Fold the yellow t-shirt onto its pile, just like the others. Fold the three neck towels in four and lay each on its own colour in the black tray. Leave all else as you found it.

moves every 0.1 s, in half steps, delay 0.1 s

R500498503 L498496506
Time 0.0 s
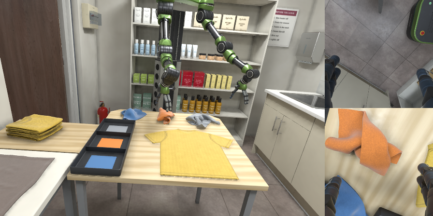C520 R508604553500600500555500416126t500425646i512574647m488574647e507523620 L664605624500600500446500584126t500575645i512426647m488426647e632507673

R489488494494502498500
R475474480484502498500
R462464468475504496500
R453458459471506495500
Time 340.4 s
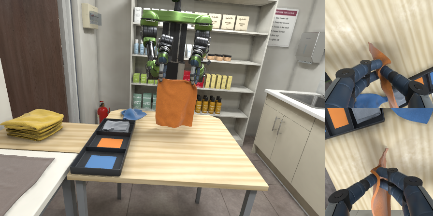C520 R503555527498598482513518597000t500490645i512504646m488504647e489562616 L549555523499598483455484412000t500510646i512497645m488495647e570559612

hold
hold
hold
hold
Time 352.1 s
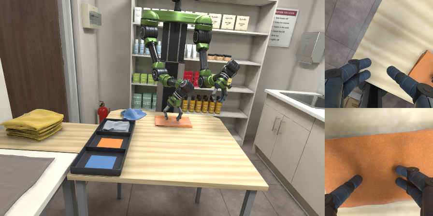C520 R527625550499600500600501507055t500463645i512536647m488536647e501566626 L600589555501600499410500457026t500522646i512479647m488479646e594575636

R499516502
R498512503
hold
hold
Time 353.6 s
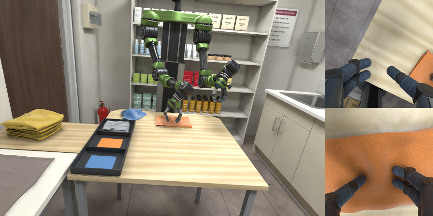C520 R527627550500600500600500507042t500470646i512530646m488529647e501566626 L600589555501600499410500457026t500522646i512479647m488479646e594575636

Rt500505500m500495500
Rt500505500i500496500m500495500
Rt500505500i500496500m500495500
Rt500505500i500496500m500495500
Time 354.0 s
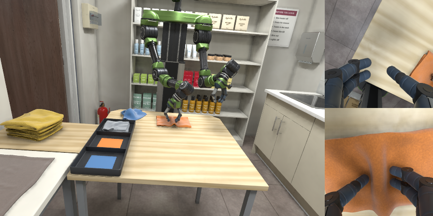C520 R527627550500600500600500507033t500475646i512526646m488525647e501566626 L600589555501600499410500457026t500522646i512479647m488479646e594575636

Rt500505500i500496500m500495500
Rt500505500i500496500m500495500
Rt500505500i500496501m500495500
Rt500506500i500496501m500495500
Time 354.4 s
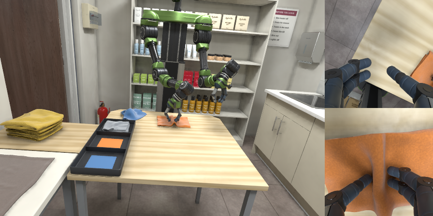C520 R527627550500600499600500507024t500480646i512522646m488521647e501566626 L600589555501600499410500457026t500522646i512479647m488479646e594575636

Rt500506500i500495500m500495500
Rt500506500i500494500m500494500
Rt500506500i500494500m500494500
Rt500507500i500495500m500494500
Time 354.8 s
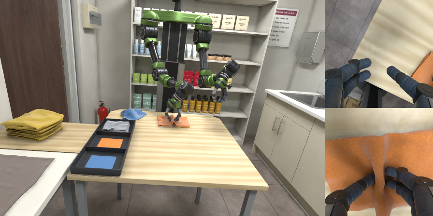C520 R527627550500600499600500507015t500485646i512518647m488517647e501566626 L600589555501600499410500457026t500522646i512479647m488479646e594575636

Rt500505499i500494499m500494499
Rt500501499i500494499m500493499
Ri500494500m500493499
Rt500501499i500494500m500496499
Ri500493499m500498499
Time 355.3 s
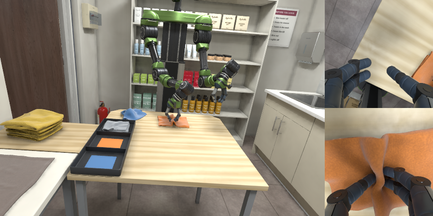C520 R527627550500600499600500507011t500486646i512515647m488513648e501566626 L600589555501600499410500457026t500522646i512479647m488479646e594575636

Rt500508497i500495497m500493497
R496504502t500516493i500489495m500487495
Rt500524488i500483492m500481492
R496502502t500526486i500481491m500478490
Rm500479490
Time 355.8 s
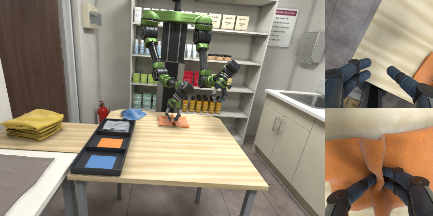C520 R527627550500600500600500507006t500489645i512512646m488512647e501566626 L600589555501600499410500457026t500522646i512479647m488479646e594575636

hold
R496502505
hold
hold
R498502503
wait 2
R496486502
R493472502500498500500
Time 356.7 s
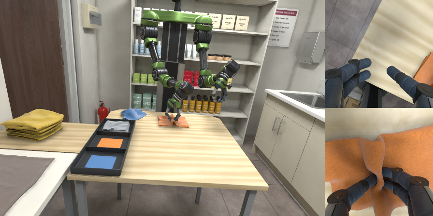C520 R527627550500600499600500507004t500490644i512511646m488512647e501566626 L600589555501600499410500457026t500522646i512479647m488479646e594575636

R493460502500496500500
R493452502500494500500
R494442501499488502500
R494434501498482503500
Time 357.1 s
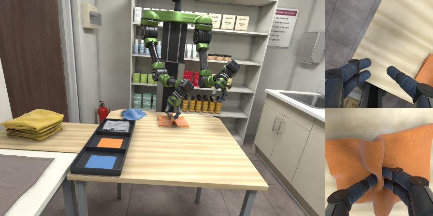C520 R526622550500600500600500508004t500490644i512511646m488512647e500566627 L600589555501600499410500457026t500522646i512479647m488479646e594575636

R497430500496476502500
R498430503495472504500
R498430503495472504500
R496432502495472504500t500522488
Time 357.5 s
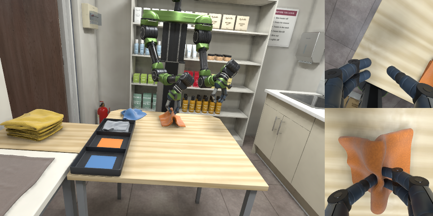C520 R526612550499600498598502519004t500490644i512511646m488512647e500567628 L600589555501600499410500457026t500522646i512479647m488479646e594575636

R494438498498470503500
R488446496499468502500
R485452493500466500500
R482454491500466500500
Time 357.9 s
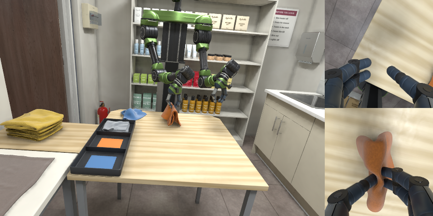C520 R525602549498600495594504534004t500490644i512511646m488512647e500568630 L600589555501600499410500457026t500522646i512479647m488479646e594575636

R480454490500464500500
R482454491500464500500
R483454489500464500500
R483454489500464500500
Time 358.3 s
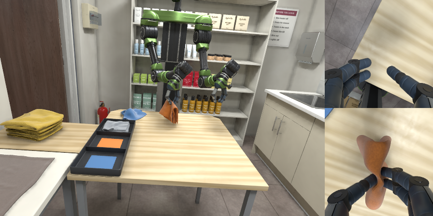C520 R523595547499600495586503551004t500490644i512511646m488512647e498569630 L600589555501600499410500457026t500522646i512479647m488479646e594575636

R481452488502464501500
R483454489503466500500
R488466493500476500500
R491480498
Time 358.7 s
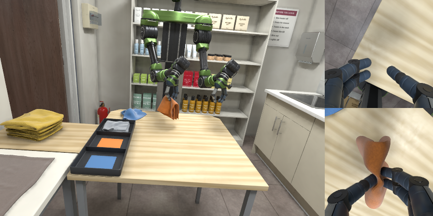C520 R520588545499600496574503567004t500490644i512511646m488512647e497569629 L600589555501600499410500457026t500522646i512479647m488479646e594575636

hold
hold
hold
hold
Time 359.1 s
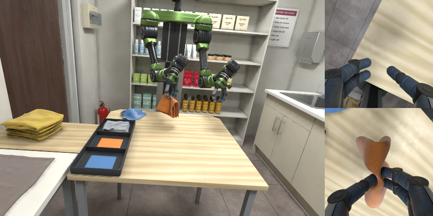C520 R520586545500600496570503571004t500490644i512511646m488512647e496569629 L600589555501600499410500457026t500522646i512479647m488479646e594575636

hold
hold
hold
hold
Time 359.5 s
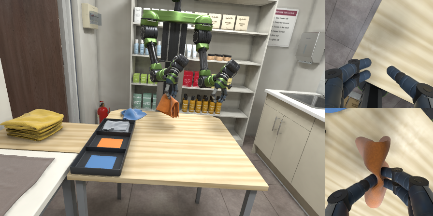C520 R520586545500600496570503571004t500490644i512511646m488512647e496569629 L600589555501600499410500457026t500522646i512479647m488479646e594575636

R470500477497492500500
R444500452493486502500
R421500432489482504500
R416498425486480505500
